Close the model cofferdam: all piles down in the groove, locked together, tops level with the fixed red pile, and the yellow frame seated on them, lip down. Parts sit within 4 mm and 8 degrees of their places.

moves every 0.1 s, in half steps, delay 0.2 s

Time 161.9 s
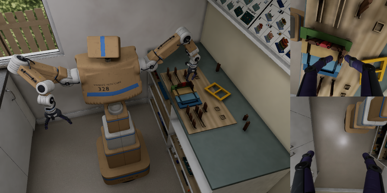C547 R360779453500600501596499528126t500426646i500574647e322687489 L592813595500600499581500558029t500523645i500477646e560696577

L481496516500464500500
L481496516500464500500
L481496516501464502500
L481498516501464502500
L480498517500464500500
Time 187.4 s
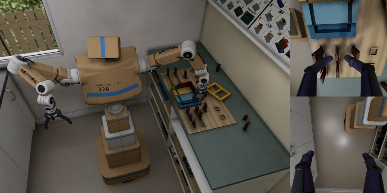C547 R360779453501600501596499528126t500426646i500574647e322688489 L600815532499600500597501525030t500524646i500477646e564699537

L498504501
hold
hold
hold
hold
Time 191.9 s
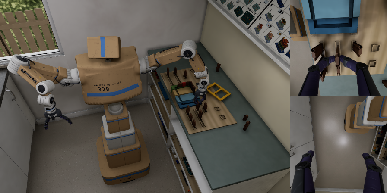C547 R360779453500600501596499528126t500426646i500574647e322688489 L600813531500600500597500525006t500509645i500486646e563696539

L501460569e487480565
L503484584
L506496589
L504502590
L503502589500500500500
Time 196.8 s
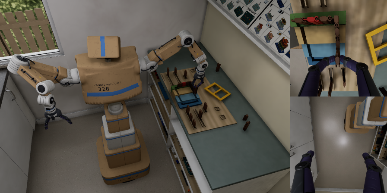C547 R360779453500600500596499528126t500426646i500574647e322687489 L603813574497600499597503525005t500508645i500486646e564698570

L497508502
L497508502
L498508501
L498508501
L497508502
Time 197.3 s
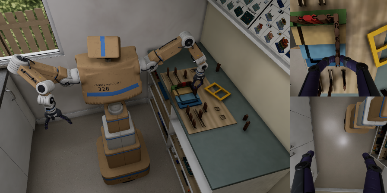C547 R360779453500600500596499528126t500426646i500574647e322687489 L603816574497600499597503525005t500508645i500486646e566701571

L497508502
L498508501
L498508501
L498506501
L497504502
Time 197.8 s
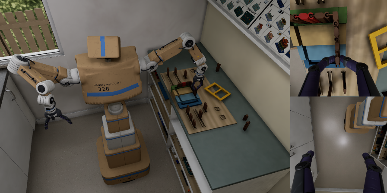C547 R360779453500600500596499528126t500426646i500574647e322687489 L603819574498600499597503525005t500508645i500486646e567703571

L497502502
L498502501
hold
L498500501
hold
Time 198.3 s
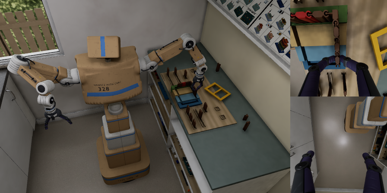C547 R360779453500600500596499528126t500426646i500574647e322687489 L603821574497600499597503525005t500508645i500486646e567704571

hold
L497500502
hold
L498496501
hold
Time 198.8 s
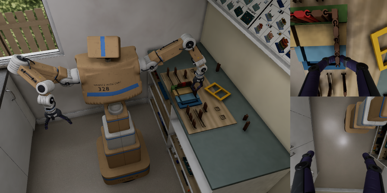C547 R360779453500600500596499528126t500426646i500574647e322687489 L603822574498600499597503525005t500508645i500486646e568705571

Lt500481490i500530483
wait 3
Lt500482491i500529485
L497498502t500491496i500515494
Lt500501500i500500501
Lt500502500i500498500
Lt500504500i500496500
Lt500511500i500491500
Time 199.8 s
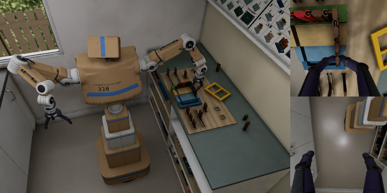C547 R360779453500600500596499528126t500426646i500574647e322687489 L603822574498600499597503525008t500510646i500485646e568705571

Lt500512500i500491500
Lt500508500i500496500
hold
Li500502500
hold
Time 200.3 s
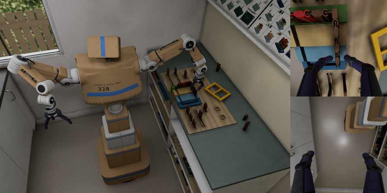C547 R360779453500600500596499528126t500426646i500574647e322687489 L603822574498600499597503525028t500522646i500478646e568705571

L498492501
L498484501
L498476501
L497470502
L496464500
L498462501
L498472501
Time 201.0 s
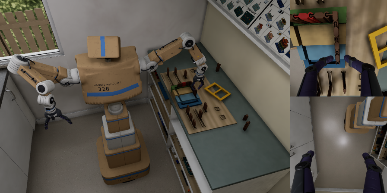C547 R360779453500600500596499528126t500426646i500574647e322687489 L603818574498600499597502525027t500522646i500479646e566702571

L498486501
hold
hold
L498498504t500501500i500498500
L496498509500492500500
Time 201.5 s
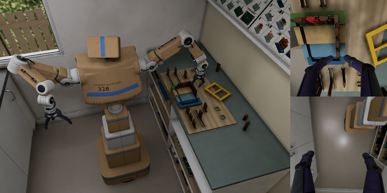C547 R360779453500600500596499528126t500426646i500574647e322687489 L603813574498600499597503525027t500522646i500479646e564698570

L495496515500482500500
L493496520500472500500
L492496526500464500500
L492498530500460500500
L492496530500460500500
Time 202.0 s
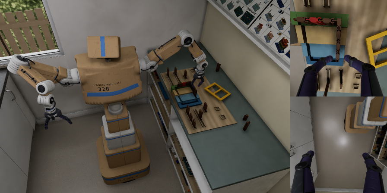C547 R360779453500600501596499528126t500426646i500574647e322687489 L602813576498600499593503536030t500523646i500477646e563698572

L493496527502460499500
L493496527502462499500
L491498528500462500500
L492498530500462500500
L492498530500460500500
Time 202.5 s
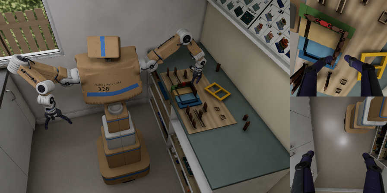C547 R360779453500600501596499528126t500426646i500574647e322687489 L601813584498600498574502567030t500523646i500477646e562698578

L493496527500462500500
L493496527500462500500
L491496528502460499500
L491498528502460499500
L493498527500460500500
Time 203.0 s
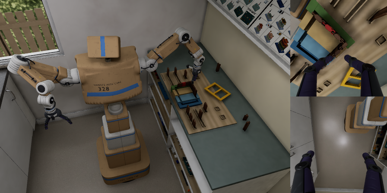C547 R360779453500600501596499528126t500426646i500574647e322687489 L599813591499600498546502589030t500523646i500477646e560699583

L493498527500462500500
L494496529500462500500
L492496530500462500500
L493498527500462500500
L493498527502462499500
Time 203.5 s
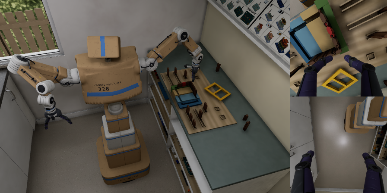C547 R360779453500600501596499528126t500426646i500574647e322687489 L597813599500600498511502599030t500523646i500477646e557700588

L493496527502460499500
L493496527500460500500
L492498530500462500500
L493498527500462500500
L491496528500460500500
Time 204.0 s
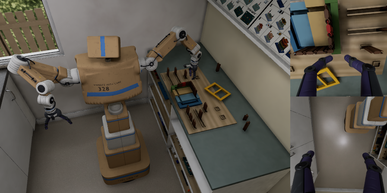C547 R360779453500600500596499528126t500426646i500574647e322687489 L595813606500600499475501597030t500523646i500477646e555702593

L493496527500462500500
L493498527500462500500
L492498526501462502500
L493496527501460502500
L494496529502460499500
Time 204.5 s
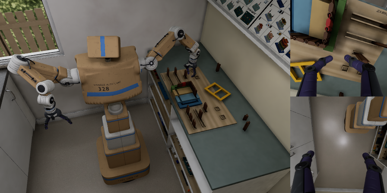C547 R360779453501600500596499528126t500426646i500574647e322687489 L593813613501600499443502582030t500523646i500477646e552704598

L493496527502462499500
L492498526500462500500
L493498527500462500500
L493496527500460500500
L491496528500460500500
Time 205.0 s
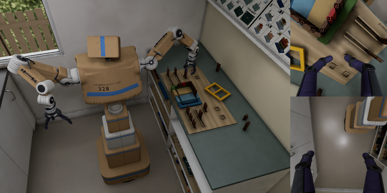C547 R360779453501600500596499528126t500426646i500574647e322687489 L592813620501600499418501557030t500523646i500477646e550706602

L493498527500462500500
L495498526500462500500
L495498526500460500500
L493498527501462502500
L493498527501462502500
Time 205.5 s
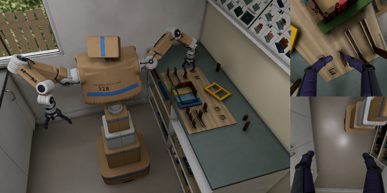C547 R360779454501600500596499528126t500426646i500574647e322687489 L590813627501600499403501523030t500523646i500477646e547709606

L493500527502462499500
L493504527502460499500
L494510525500464500500
L496520516500474500500
L496528509500486500500
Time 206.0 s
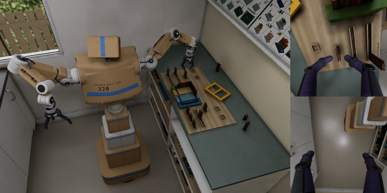C547 R360779454501600500596499528126t500426646i500574647e322687489 L588814635500600500401500484030t500523646i500477646e546715609

L499520503
hold
hold
hold
hold
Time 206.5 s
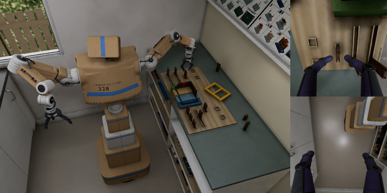C547 R360779454501600500596499528126t500426646i500574647e322687489 L588819636500600500403500475030t500523646i500477646e547719610

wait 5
L490502503502506499500
L486508508502512499500e498496501
L486514508
L489516504
L494518501500500500500
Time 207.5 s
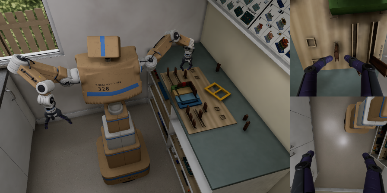C547 R360779454500600500596499528126t500426646i500574647e322687489 L586821638501600500402501480030t500523646i500477646e546719611

L497516502
L498510501
L497506499
L497502499
hold
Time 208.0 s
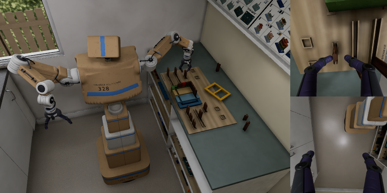C547 R360779454500600500596499528126t500426646i500574647e322687489 L586825638500600500402500480030t500523646i500477646e546722611

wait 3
L499498498
hold
L499496498
L499496498
hold
hold
Lt500496500i500504500
hold
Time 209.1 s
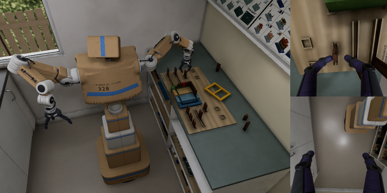C547 R360779454500600500596499528126t500426646i500574647e322687489 L586825638500600500402501480030t500523646i500477646e547722611

Lt500496500i500504500
Lt500496500i500504500
Lt500496500i500504500
Lt500496500i500504500
Lt500496500i500504500
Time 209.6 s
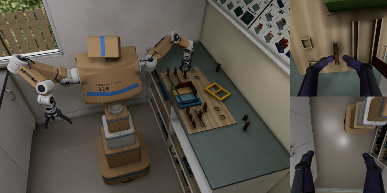C547 R360779454500600500596499528126t500426646i500574647e322687489 L586825638500600500402501480019t500518646i500482646e547722611

Lt500496500i500499500
Lt500496500i500499500
Lt500496500
Lt500496500
Lt500496500
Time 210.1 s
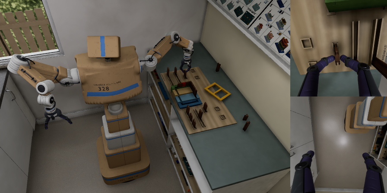C547 R360779454500600500596499528126t500426646i500574647e322687489 L586825638500600500402501480012t500511646i500482647e547722611

Lt500496500
Lt500497499i500507498
Lt500490495i500520492
Lt500483490i500530485
Lt500481489i500531484
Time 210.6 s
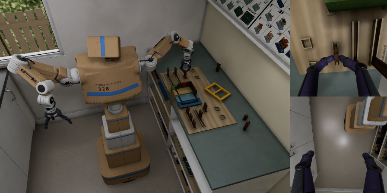C547 R360779454500600500596499528126t500426646i500574647e322687489 L586825638500600500402501480009t500508646i500482647e547722611

Lt500481489
hold
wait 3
L497472499
L498442501
L498414501
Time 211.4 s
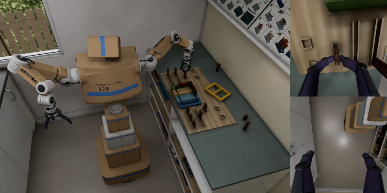C547 R360779454500600500596499528126t500426646i500574647e322687489 L586825638501600500402501480006t500507645i500484646e546722611

L498398497500502500500
L500404488500514500500
L504424479498526501500
L507454473498534501500
L507476468498538501500
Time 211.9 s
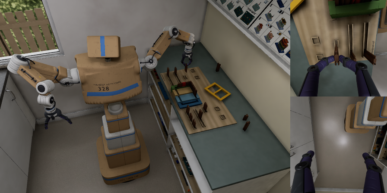C547 R360779454500600500596499528126t500426646i500574647e322687489 L586803636501600501401501487006t500506645i500484646e543704607

L507490468498538501500
L504496467500538500500
L505498465500540500500
L504498467498540501500
L504498467498538501500
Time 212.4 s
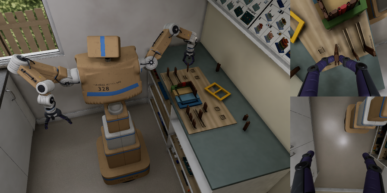C547 R360779454500600500596499528126t500426646i500574647e322687489 L588799628500600501402500521006t500506645i500484646e544699603

L506498466499540498500e508486479
L505498469499540498500
L504498467500540500500
L507496468500538500500
L505496469498538501500
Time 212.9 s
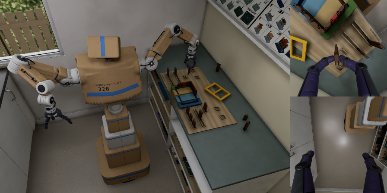C547 R360779454500600500596499528126t500426646i500574647e322688489 L590799621500600500415500552006t500506645i500484646e545697599

L505498469497538499500
L505498469499538498500
L505498469500540500500
L505498469500538500500
L504498467500540500500
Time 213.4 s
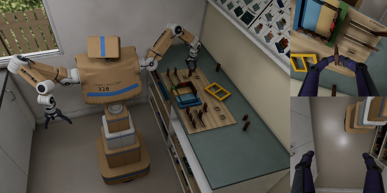C547 R360779453500600500596499528126t500426646i500574647e322688489 L592799613501600500439501579006t500506645i500484646e547694594

L504498467500540500500
L506498471500538500500
L505500469497538499500
L505498469499540498500
L505496469500540500500
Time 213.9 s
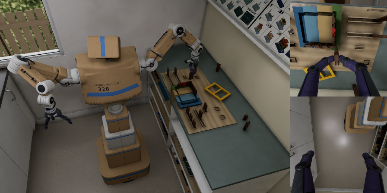C547 R360779453500600500596499528126t500426646i500574647e322688489 L595799604500600500470500595006t500506645i500484646e550692589

L505496469500540500500
L505498469500538500500
L505498469500538500500
L503498470500540500500
L503498470498540501500
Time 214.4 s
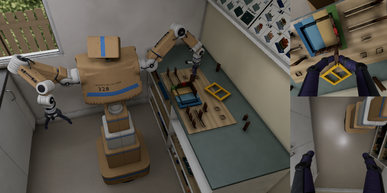C547 R360779453500600500596499528126t500426646i500574647e322688489 L597800595500600500510500600006t500506645i500484646e553691582

L505498469497538499500
L507498468499538498500
L505498469500538500500
L505498469500538500500
L505498469500538500500
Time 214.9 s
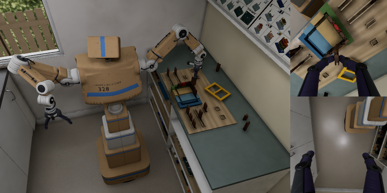C547 R360779453500600500596499528126t500426646i500574647e322688489 L599800587500600499541501591006t500506645i500484646e555690578

L503498470500540500500
L503498470500540500500
L505496469499540498500
L506496471497538499500e507498473
L504496472498538501500
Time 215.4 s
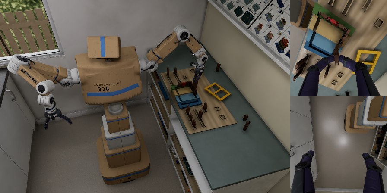C547 R360779453500600500596499528126t500426646i500574647e322688489 L601800578499600500571500570006t500506645i500484646e557690572

L503498470500538500500
L504498467499540498500
L506498471499538498500
L504498479500530500500
L501498486500520500500
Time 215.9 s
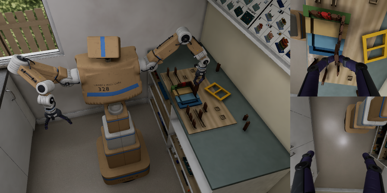C547 R360779453500600500596499528126t500426646i500574647e322688489 L604800569499600500591501540006t500506645i500484646e559689565

L499496491500512500500
hold
hold
hold
hold
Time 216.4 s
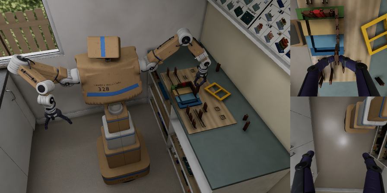C547 R360779453500600500596499528126t500426646i500574647e322688489 L605800565499600500597501524006t500506645i500484646e559690562

hold
L498496504
hold
L498496504
hold
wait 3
